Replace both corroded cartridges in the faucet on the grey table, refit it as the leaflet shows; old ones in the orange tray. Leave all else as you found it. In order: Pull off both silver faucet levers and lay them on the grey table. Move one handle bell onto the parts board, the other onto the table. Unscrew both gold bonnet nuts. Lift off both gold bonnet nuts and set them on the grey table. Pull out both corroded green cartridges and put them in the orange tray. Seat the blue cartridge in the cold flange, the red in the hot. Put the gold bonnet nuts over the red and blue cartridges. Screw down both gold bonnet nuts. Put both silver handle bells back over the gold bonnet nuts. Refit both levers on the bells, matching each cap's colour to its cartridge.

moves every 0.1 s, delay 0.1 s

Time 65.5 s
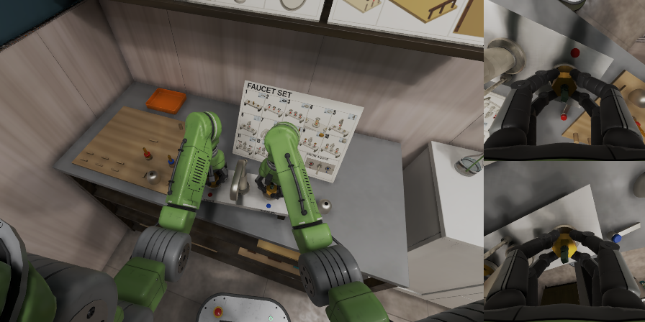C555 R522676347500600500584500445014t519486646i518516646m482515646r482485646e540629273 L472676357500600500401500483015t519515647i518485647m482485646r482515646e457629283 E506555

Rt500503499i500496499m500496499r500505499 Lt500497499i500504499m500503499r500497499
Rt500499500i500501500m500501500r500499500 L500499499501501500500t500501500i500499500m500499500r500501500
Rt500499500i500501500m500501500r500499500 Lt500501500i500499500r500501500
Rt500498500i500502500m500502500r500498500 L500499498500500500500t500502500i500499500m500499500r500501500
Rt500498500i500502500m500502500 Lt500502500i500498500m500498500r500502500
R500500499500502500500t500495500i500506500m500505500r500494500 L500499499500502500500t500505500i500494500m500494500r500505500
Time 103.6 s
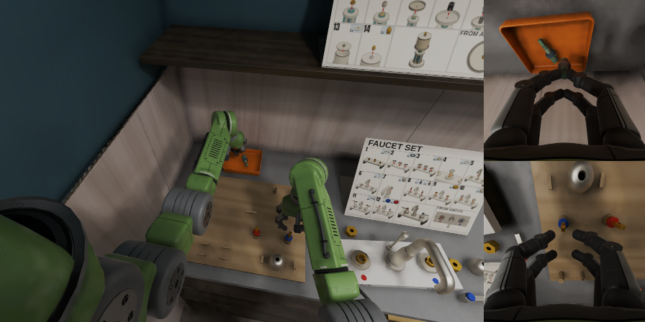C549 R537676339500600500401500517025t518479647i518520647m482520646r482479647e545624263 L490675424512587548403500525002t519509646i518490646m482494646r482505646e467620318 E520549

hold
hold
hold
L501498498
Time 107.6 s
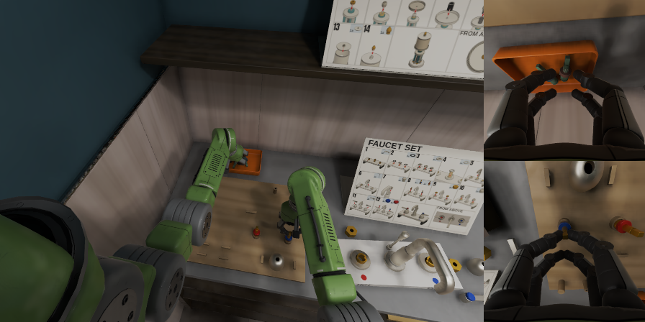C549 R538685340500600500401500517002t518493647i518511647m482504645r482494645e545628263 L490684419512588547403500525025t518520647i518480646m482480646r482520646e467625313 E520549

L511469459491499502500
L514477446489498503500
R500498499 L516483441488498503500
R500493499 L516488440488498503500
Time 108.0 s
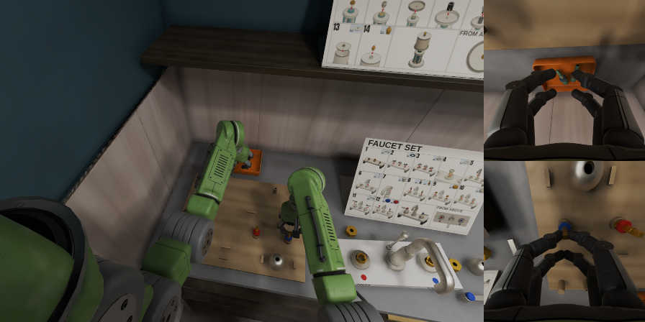C549 R538685340500600500401500517002t518493647i518511647m482504645r482494645e545628263 L495674401508593537403500523025t518520647i518480646m482480646r482520646e468626306 E520549

R500485499 L516492439488498503500
R501478499 L516495439487498503500
R502470498 L516497439487498503500
R508468492500501500500 L515499439487499503500
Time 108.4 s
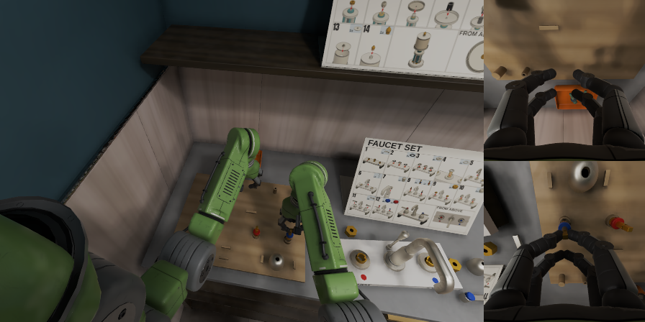C549 R538678340500600500401500517002t518493647i518511647m482504645r482494645e545626263 L501671376504598521402500520025t518520647i518479646m482480646r482520646e469628294 E520549

R521474479500502500500 L515501438487499503500
R532483466499503500500 L515503443488498502500
R537489455499504500500 L513506452490498502500
R535493449499505500500 L509507467493499501500
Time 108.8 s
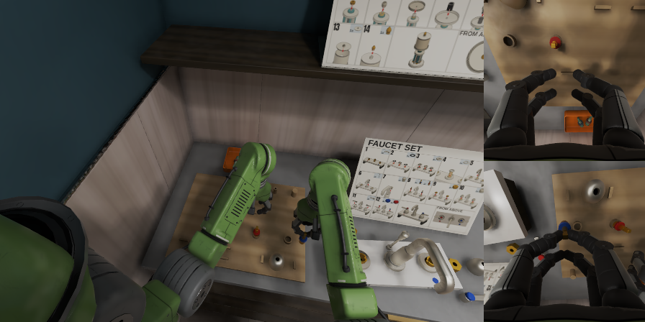C549 R548668330500600501402500520002t518493647i518511647m482504645r482494645e548623256 L508672351501600505402500518025t518520647i518479646m482480646r482520646e469628284 E520549

R530496444499505500500e503505452 L504509483496500501500e500500497
R523498441499504500500 L501508494e500498499
R513499439499504500500 L499504498499500500500
R504500440499505500500 L499501499
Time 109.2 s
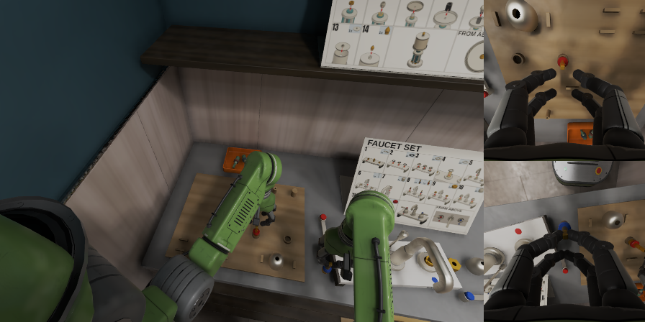C549 R560666303499600502404499528002t518493647i518511647m482504645r482494645e548624229 L509676345500600500402499517025t518520647i518479646m482480646r482520646e468628281 E520549

R497501445498504499500
R494500456498503499500e493497461
R494500472e496500476 Le500500500
R496501486e498500489
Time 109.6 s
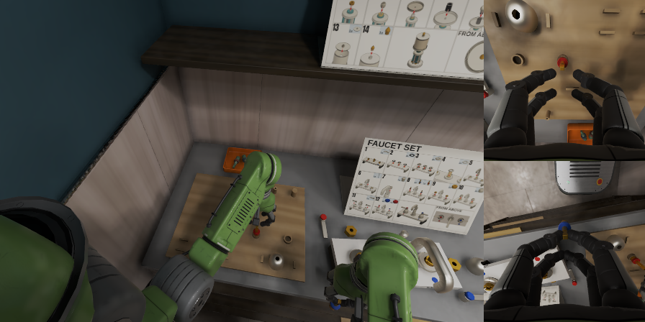C549 R559665287500600501405500532002t518493647i518511647m482504645r482494645e546623214 L510675345500600500402500517025t518520647i518479646m482480646r482520646e469628282 E520549

Re500499497
R499501499499501500500
hold
hold
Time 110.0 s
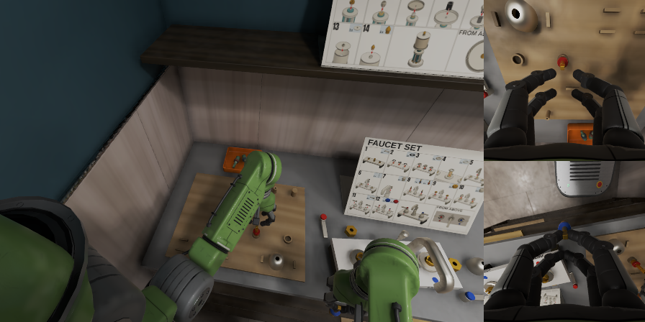C549 R558666284500600500405500533002t518493647i518511647m482504645r482494645e545623211 L509675345500600500402500517025t518520647i518479646m482480646r482520646e468628281 E520549

hold
hold
R499499498 L498500499
hold
R499500499
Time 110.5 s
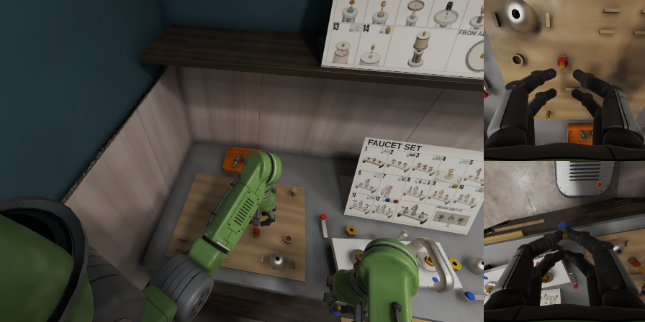C549 R558666284500600500406500533002t518493647i518511647m482504645r482494645e546623211 L509676345500600500402500517025t518520647i518479646m482480646r482520646e468628281 E520549

hold
hold
Rt500518491 L502508499
L503516499
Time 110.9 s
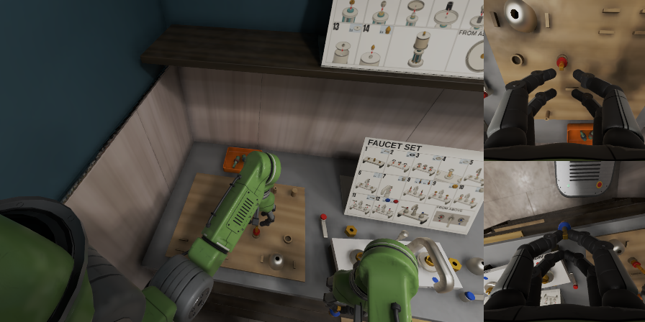C549 R558666284500600500406500533002t518493647i518511647m482504645r482494645e546623211 L509676345500600500402500517025t518520647i518479646m482480646r482520646e468628281 E520549

L502520499
L501517499
L500511499
R499499499
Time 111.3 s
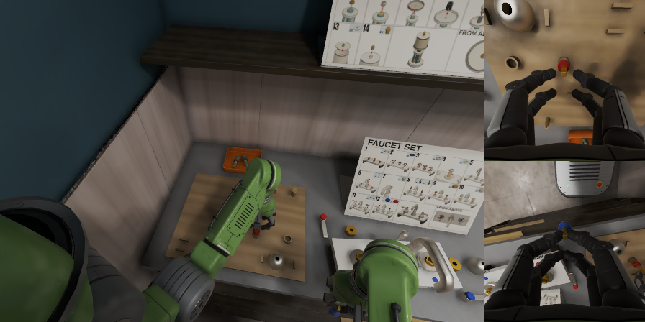C549 R558666284500600500406500533002t518493647i518511647m482504645r482494645e546623211 L510683345500600500402500517025t518520647i518479646m482480646r482520646e468631281 E520549

L499500499
hold
hold
hold
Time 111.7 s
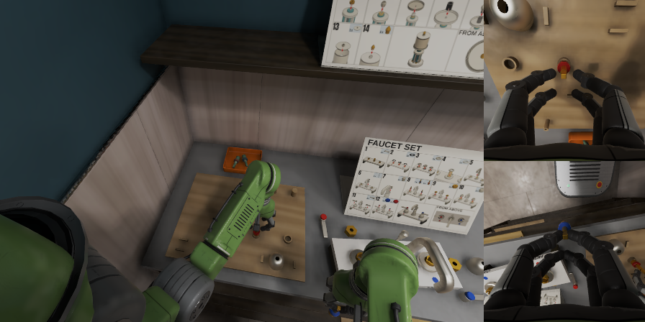C549 R558666284500600500406500533002t518493647i518511647m482504645r482494645e546623211 L510684345500600500402500517025t518520647i518479646m482480646r482520646e468632281 E520549

Lt500495500i500504500m500504500r500495500
hold
Lt500495500i500504500m500504500
Lt500495500i500504500m500504500r500495500
Lt500495500i500504500m500504500r500495500
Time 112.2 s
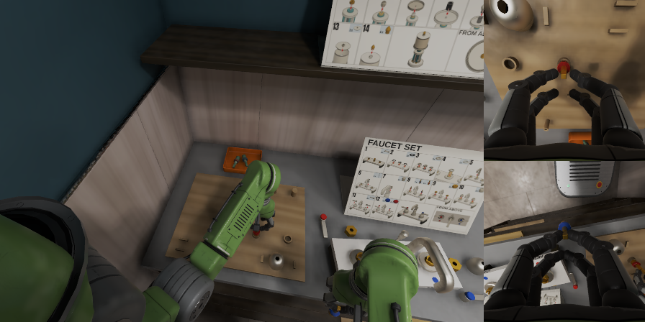C549 R558666284500600500406500533002t518493647i518511647m482504645r482494645e546623211 L510684345500600500402500517014t518514647i518484646m482484646r482515646e468632281 E520549

Lt500495500i500504500m500504500r500495500
Lt500495500i500505500m500504500r500495500
Lt500495500i500505500m500504500r500495500
Lt501500500i500499500m500505500r500495500
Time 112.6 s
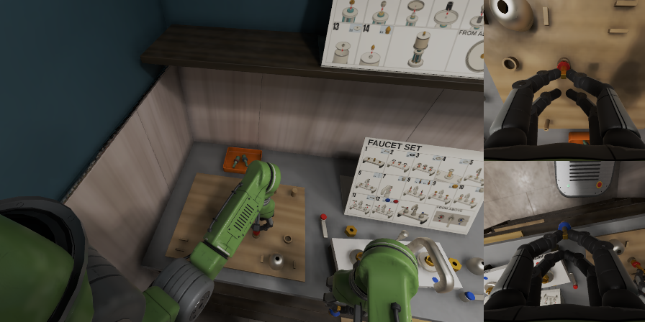C549 R558666284500600500406500533002t518493647i518511647m482504645r482494645e546623211 L510684345500600500402500517006t518509647i518487647m482488646r482510647e468632281 E520549

Rt500517491i500471484 Lt500501499i500500499m500505500r500495500
Lm500505500
Lt500498499i500502499m500501499r500499499
Lt500491497i500511496m500509495r500490495
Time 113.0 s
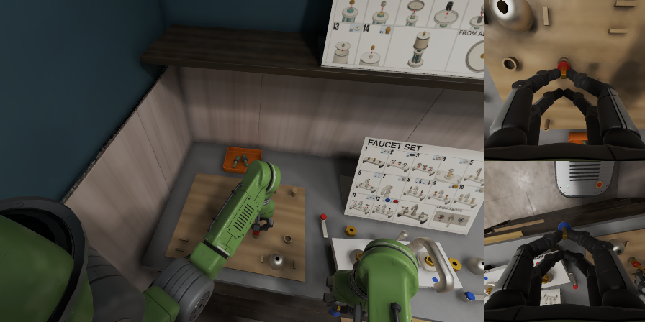C549 R558666284500600500406500533002t518493647i518511647m482504645r482494645e546623211 L510684345500600500402500517007t518510646i518487646m482492647r482506647e468632281 E520549

Lt500485493i500520491m500518490r500481489
Lt500483491i500525487m500523487r500477486
Lt500484492i500524488m500522488r500478487
hold
